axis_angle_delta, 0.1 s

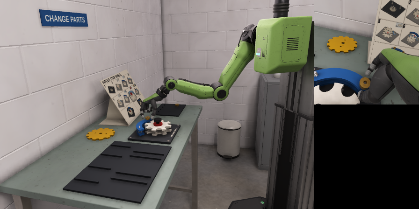R 649 -217 67, 23 30 -93, 80 -60 0, 25, tips 14 19 124, 15 74 125, 6 44 73, -10 40 65. Base. Camera 798 1038 512, -16 -95 -29, -98 18 -5

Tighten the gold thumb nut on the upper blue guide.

position: 0.1 0.1 0.0; rotation: -0.57 0.39 0.72 6.2; gripper: 2.5; thumb: 0.1 0.1 0.1; middle: 0.0 0.0 0.2; ring: 0.0 0.0 0.1
base: 0.0 0.0 0.0
